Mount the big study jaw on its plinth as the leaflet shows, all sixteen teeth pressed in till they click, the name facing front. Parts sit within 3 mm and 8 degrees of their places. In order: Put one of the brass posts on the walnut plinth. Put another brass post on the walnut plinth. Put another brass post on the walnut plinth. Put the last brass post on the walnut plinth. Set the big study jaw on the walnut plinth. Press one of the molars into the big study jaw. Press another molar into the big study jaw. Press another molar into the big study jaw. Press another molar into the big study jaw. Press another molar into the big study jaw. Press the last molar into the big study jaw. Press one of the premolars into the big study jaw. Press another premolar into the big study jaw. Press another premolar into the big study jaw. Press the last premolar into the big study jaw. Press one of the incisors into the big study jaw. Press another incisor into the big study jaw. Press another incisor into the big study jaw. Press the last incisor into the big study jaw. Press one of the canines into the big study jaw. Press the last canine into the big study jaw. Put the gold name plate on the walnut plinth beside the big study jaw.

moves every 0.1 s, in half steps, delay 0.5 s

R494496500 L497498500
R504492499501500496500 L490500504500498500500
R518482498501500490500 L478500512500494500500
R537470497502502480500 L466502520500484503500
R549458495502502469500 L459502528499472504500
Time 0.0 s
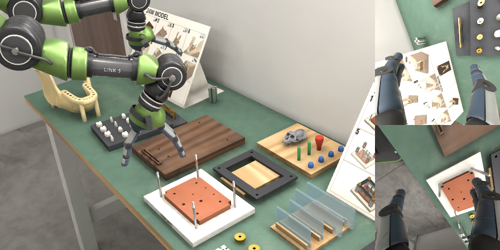C530 R459671514499600500598501519126t500425646i512574647m488574647e395586506 L459659637547588508414548482126t500575645i512426647m488426647e363596618

R555444492504504462500 L460500533496456507500
R555432486504504456500 L457502539494440509500
R548422485505504455500 L454502542490426510500
R539416485505502452500 L451504547486416512500
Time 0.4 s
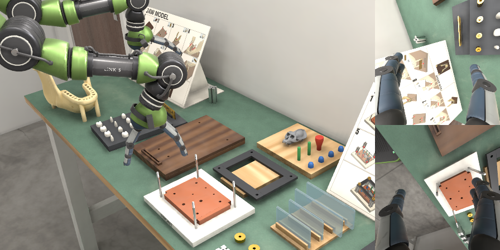C530 R461670514502600501598498519126t500425646i512574647m488574647e395586506 L458659638547588509414548481126t500575645i512426647m488426647e362597618

R529414484505502452500 L444504552482408513500
R518414481503504450500 L437506553479406513500
R504418479502504452500 L430506552476404513500
R490420476502504452500 L426506551475404512500
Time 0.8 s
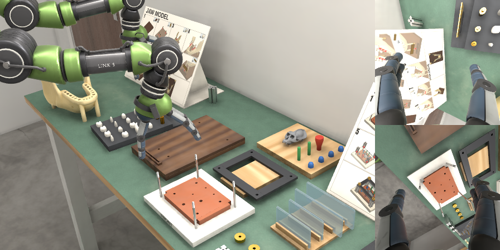C530 R472659512527596503595473516126t500425646i512574647m488574647e387595504 L450660645538590521423543453126t500575645i512426647m488426647e359600620

R474424472503504453500 L420506551472404512500
R461428468503506453500 L417506551472406509500
R444440463502506452500 L420504548473410505500
R427456457501506453500 L426506545476414502500
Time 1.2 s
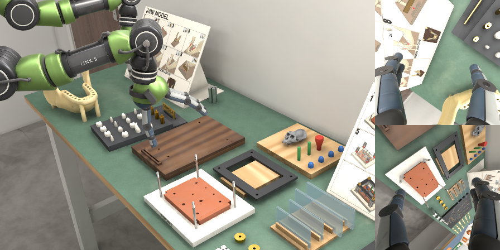C530 R477645509553585504584447514126t500425646i512574647m488574647e377604502 L440661654518595525457531415126t500575645i512426647m488426647e356600625

R416480458499506460500 L436504541480424498500
R413506463499506469500 L444504538484434496500
R423528470500506477500 L451504533487446496500
R436540477500504486500 L455504532490456496500
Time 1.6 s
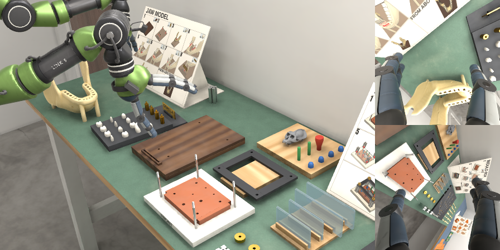C530 R473634505571570504570429511126t500425646i512574647m488574647e366610500 L429662661503599517501517401126t500575645i512426647m488426647e351603630

R453540482 L461504526493468496500
R466534486499502496500 L465504522497480497500
R476524491 L475502515
R486514495
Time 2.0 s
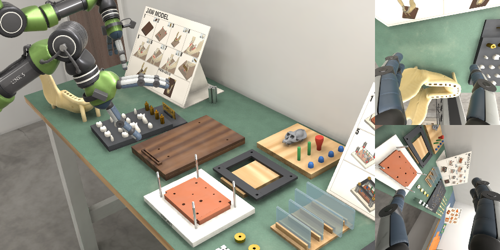C530 R460631498585553502553415508126t500425646i512574647m488574647e345618498 L418663668499600505543505410126t500575645i512426647m488426647e341608632

hold
L497498500500500500500
hold
hold
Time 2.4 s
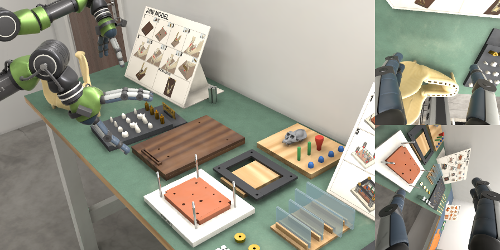C530 R452638496587549500549413508126t500425646i512574647m488574647e330621497 L411664673501600501559500419126t500575645i512426647m488426647e334611632

hold
hold
R497498497 L496496499
R496498496
hold
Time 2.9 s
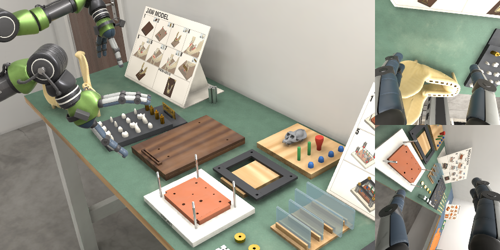C530 R452638495587549500549413508126t500425646i512574647m488574647e329621497 L411664673501600501559500420126t500575645i512426647m488426647e333611632

hold
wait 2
B501498501
B503493504
R499500499 B506485507
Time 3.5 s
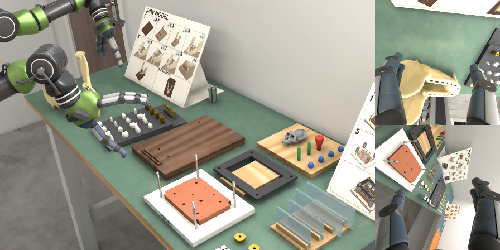C530 R452638495587549500549413508126t500425646i512574647m488574647e329621497 L410664673501600501559500420126t500575645i512426647m488426647e333611632

B509477510
B512470514
B515464518
B518457520
B520452523
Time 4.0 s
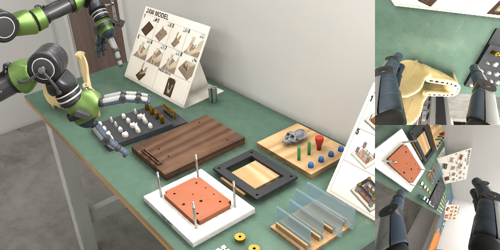C530 R453638495587549500548413509126t500425646i512574647m488574647e330621496 L410664673501600501560500420126t500575645i512426647m488426647e334611631

B522448525
B524444527
B525440529
B526438530
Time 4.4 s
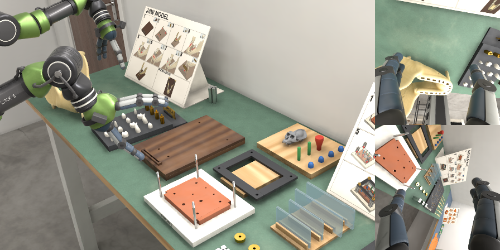C530 R466638489587549505548413511126t500425646i512574647m488574647e344621483 L414664664501600501564500423126t500575645i512426647m488426647e339611618

B527437530
B528436531
B528436531
B527437530
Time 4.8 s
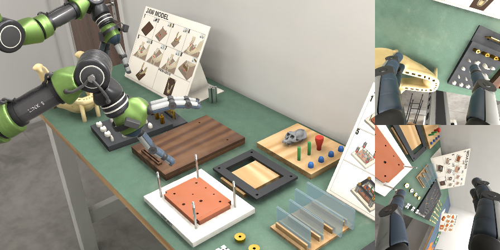C530 R485638482587549512547413515126t500425646i512574647m488574647e364621466 L419664652500600501570500429126t500575645i512426647m488426647e349611600

B526439529
B524441528
B523445527
B521450525
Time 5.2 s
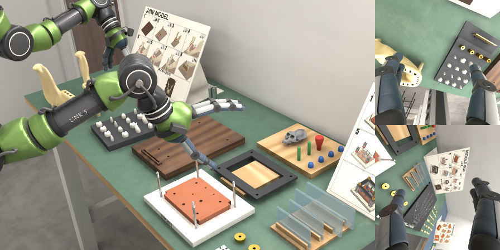C530 R506638476585549520545413519126t500425646i512574647m488574647e383621452 L426663640500600501576500435126t500575645i512426647m488426647e358611585

B519455522
B517460519
B514467516
B511474512
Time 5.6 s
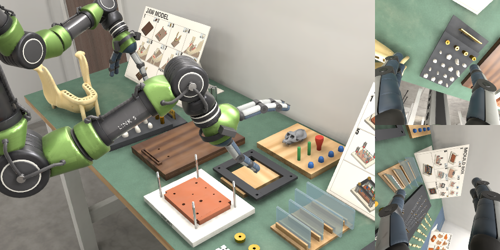C530 R531639471583549528543413523126t500425646i512574647m488574647e414621434 L435663626500600501582501443126t500575645i512426647m488426647e374611563

B508480509
B505488506
B502495503
hold
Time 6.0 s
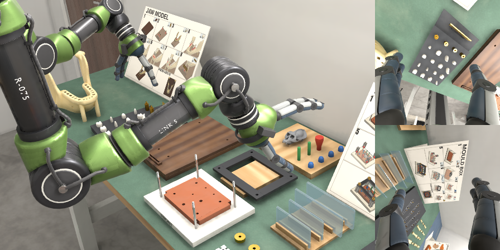C530 R545639469581549532542413525126t500425646i512574647m488574647e428621427 L440663619500600501585501447126t500575645i512426647m488426647e382611554

hold
hold
hold
hold
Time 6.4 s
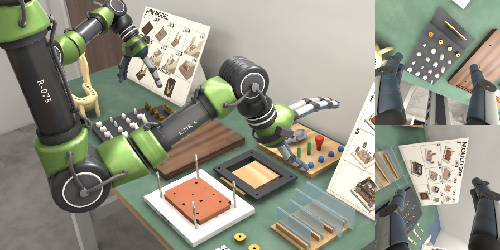C530 R551639469580549534542413526126t500425646i512574647m488574647e437621423 L443663616500600501586501450126t500575645i512426647m488426647e388611548

hold
hold
hold
hold
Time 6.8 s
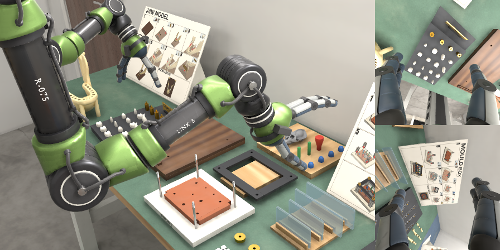C530 R550638470580549534541413527126t500425646i512574647m488574647e437621423 L442664617500600501586500450126t500575645i512426647m488426647e388611549

hold
hold
hold
hold
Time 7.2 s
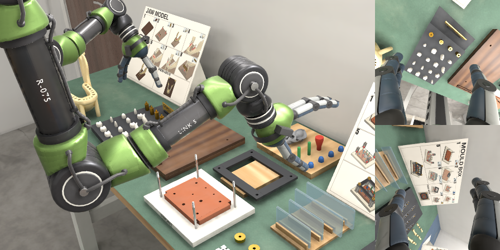C530 R551638469580549534541413527126t500425646i512574647m488574647e437621423 L443664617500600501586501450126t500575645i512426647m488426647e388611549

hold
L508506491500496500500t500492500i500508500m500508500
L518514484500492500500t500488500i500512500m500512500
L528524474500482500500t500488500i500512500m500512500
L535530467500474500500t500489500i500511500m500511500
L539536463500464500500t500489500i500511500m500511500
L540538461501460499500t500489500i500511500m500511500
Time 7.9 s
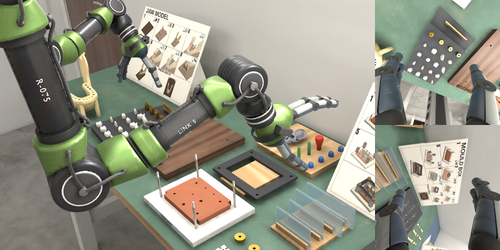C530 R551638469580549534541413527126t500425646i512574647m488574647e437621423 L443664617500600501586501450126t500575645i512426647m488426647e388611548

L540542461501458499500t500489500i500511500m500511500
L538546461501458499500t500489500i500511500m500511500
L536546465501460499500t500489500i500511500m500511500
L532544470501466499500t500489500i500511500m500511500
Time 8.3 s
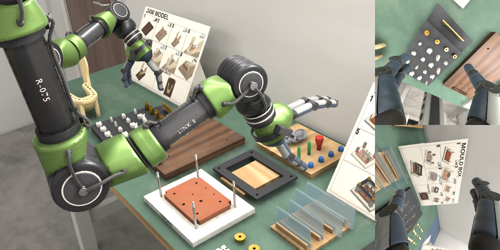C530 R551638470580549534541413527126t500425646i512574647m488574647e437621423 L447668613500600501591501459102t500560646i512441647m488441647e388613544

L525538477501474499500t500489500i500512500m500512500
L515536481500482500500t500488500i500512500m500512500
L508528489t500488500i500512500m500512500
L503520494t500487500i500513500m500513500
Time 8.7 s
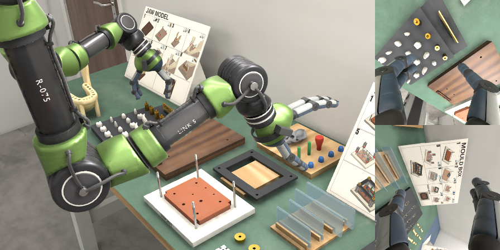C530 R551638469580549534541413527126t500425646i512574647m488574647e437621423 L454675607499600501598501483075t500547646i512454647m488454647e388615538

L499512499501498499500t500488500i500512500m500512500
L499506501t500495499i500504499m500504499
Lt500496500i500503500m500503500
L499500499t500497499i500503499m500503499
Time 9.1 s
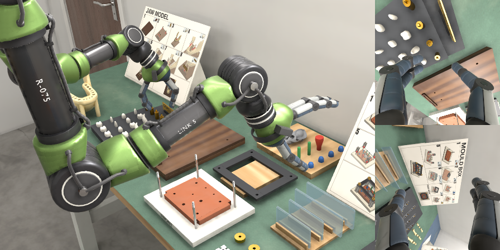C530 R551638469580549534541413527126t500425646i512574647m488574647e437621423 L459682603499600501600501497049t500534646i512467647m488468647e388615536

Lt500495499
Lt500498500i500501500m500501500
Lt500497500i500502500m500502500
Lt500501500i500501500m500501500
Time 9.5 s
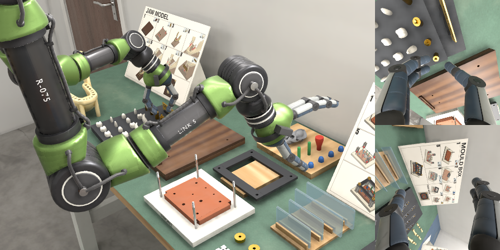C530 R551638469580549534541413527126t500425646i512574647m488574647e437621423 L459684603499600501600501499026t500522646i512479647m488479647e388615536

L497506500i500501500m500501500
L499520501t500502500
L500530503
L500536503
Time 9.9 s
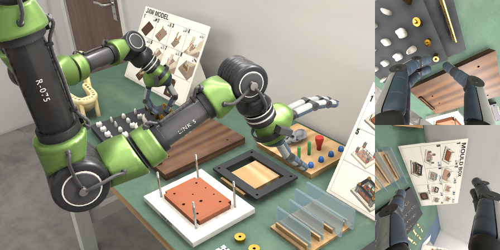C530 R551638469580549534541413527126t500425646i512574647m488574647e437621423 L459685603500600501600500499020t500518645i512481646m488481646e388615536

L500532500
L497526497
L497516497
hold
hold
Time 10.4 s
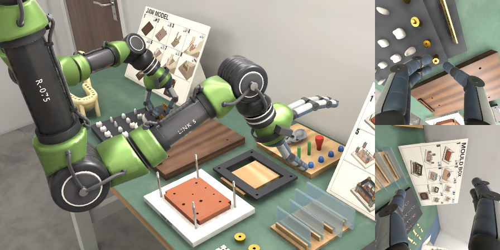C530 R551638469580549534541413527126t500425646i512574647m488574647e437621423 L459688604500600501600500499021t500519645i512482646m488482646e389615537

hold
Lt500497500i500503500m500503500
Lt500496500i500504500m500504500
Lt500496500i500504500m500504500
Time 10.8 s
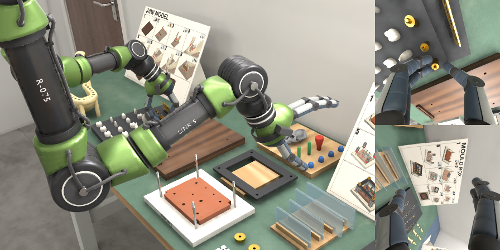C530 R551638469580549534541413527126t500425646i512574647m488574647e437621423 L459692604500600501600501499021t500519645i512482646m488482646e390615538

Lt500496500i500504500m500504500
Lt500496500i500504500m500504500
Lt500496500i500504500m500504500
Lt500496500i500504500m500504500
Lt500496500i500505500m500505500
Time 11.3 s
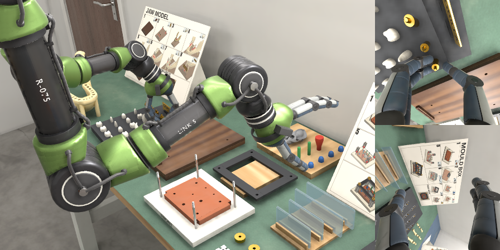C530 R551638469580549534541413527126t500425646i512574647m488574647e437621423 L459693604500600501600500499015t500517645i512484646m488484646e390615538

Lt500501500i500499500m500505500
Lt500498499i500502499m500501499
Lt500495498i500504498m500502498
Lt500496499i500503499m500500499
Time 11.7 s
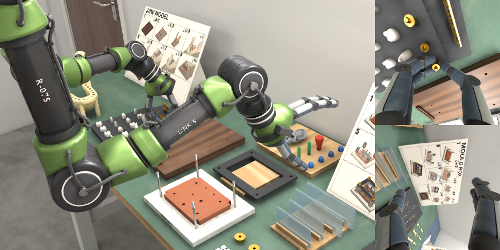C530 R551638469580549534541413527126t500425646i512574647m488574647e437621423 L459693604500600501600500499007t500512645i512488646m488488646e390615538

Lm500502499
hold
Li500503499
hold
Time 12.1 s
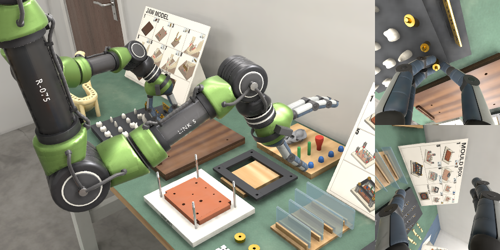C530 R551638469580549534541413527126t500425646i512574647m488574647e437621423 L459693603500600501600500499005t500512645i512489646m488490646e390615538

L499496499
L500486500t500497499
L500472500
L504460496
L514454488
L534450474500498500500t500496498m500503499
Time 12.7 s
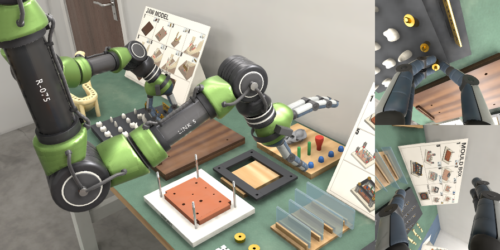C530 R551638469580549534541413527126t500425646i512574647m488574647e437621423 L459693604500600501600500499004t500511645i512489647m488490646e390615538

L559450457
L581452439500496500500i500504498
L595460428500494500500t500497499
L601468422500494500500
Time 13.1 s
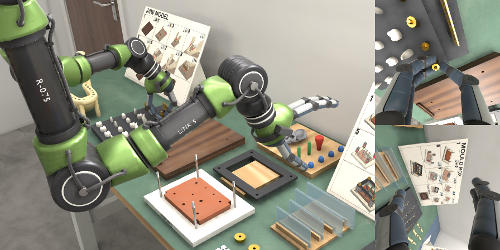C530 R551638469580549534541413527126t500425646i512574647m488574647e437621423 L459689604500600501600500499004t500511645i512489647m488490646e389615537

L603478419500494500500i500504499
L603486419499494499500
L603494419499494499500
L601500422
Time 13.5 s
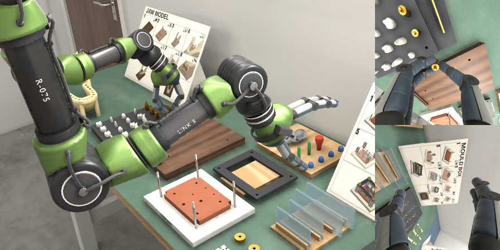C530 R551638469580549534541413527126t500425646i512574647m488574647e437621423 L470680596499600501600501500004t500510645i512489646m488490646e392615534

L595506428501496499500
L584514436501496499500
L570522445
L553528457499498499500
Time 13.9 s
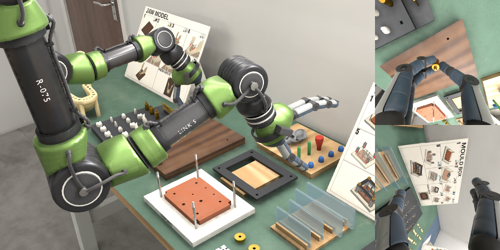C530 R551638469580549534541413527126t500425646i512574647m488574647e437621423 L485677585499600501600501503004t500511645i512489646m488490646e398613533

L536532468499498499500
L522530480
L510526490
L503518497
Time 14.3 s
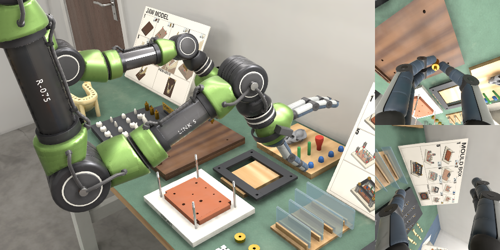C530 R551639469580549534541413527126t500425646i512574647m488574647e437621423 L503679572499600501600501506004t500511645i512489647m488490646e411609532

hold
hold
hold
hold
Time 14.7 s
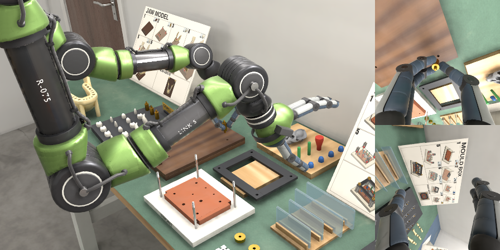C530 R551639469580549534541413527126t500425646i512574647m488574647e437621423 L510684567499600501600501507004t500511645i512489647m488490646e416605532

hold
hold
hold
hold
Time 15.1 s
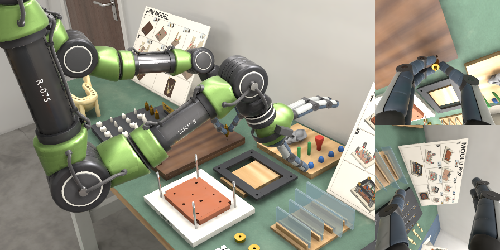C530 R551639469580549534541413527126t500425646i512574647m488574647e437621423 L510686567499600501600501507004t500511645i512489647m488490646e417605532

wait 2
L499500501501500501500
L500504503
L500508503503500503500
L500508500
L499510499
L499508499
L497508500
L497506500
L497508500
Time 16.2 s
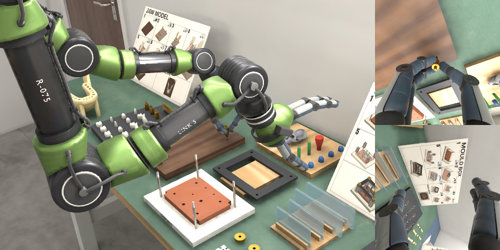C530 R551638469580549534541413527126t500425646i512574647m488574647e437621423 L510688567498600502600502507004t500511645i512489647m488490646e418604533

L497508500
L500506500
L497506500
L497506500
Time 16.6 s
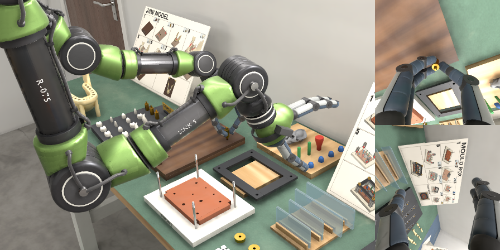C530 R551639469580549534541413527126t500425646i512574647m488574647e437621423 L510689567498600502600502507004t500511645i512489647m488490646e419603533

L497504500
L497502500
hold
hold
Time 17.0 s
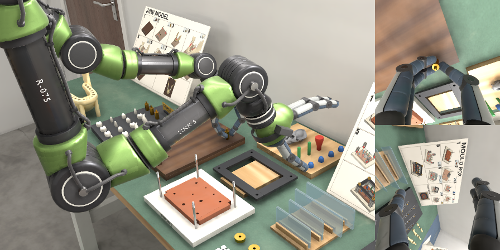C530 R551639469580549534541413527126t500425646i512574647m488574647e437621423 L511691567498600502600502507004t500511645i512489647m488490646e420603533

hold
hold
L497500500
hold
